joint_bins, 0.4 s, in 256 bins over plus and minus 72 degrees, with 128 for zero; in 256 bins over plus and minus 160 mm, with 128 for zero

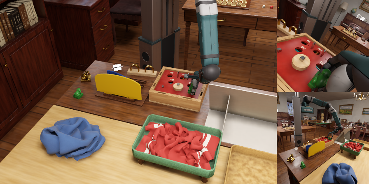R joints 39 96 53 73 -158, 363 -280 88, -24 -10 -97, -55 83 4, 34, tips 15 22 124, 21 72 125, 4 70 125. Torso joints 936. Base. Camera 1001 -1235 972, -57 53 -62, 71 71 -5

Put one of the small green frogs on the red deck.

128 132 123 129 128 52 128 128 128 128 128 128 128 128 128 128 128 128 128
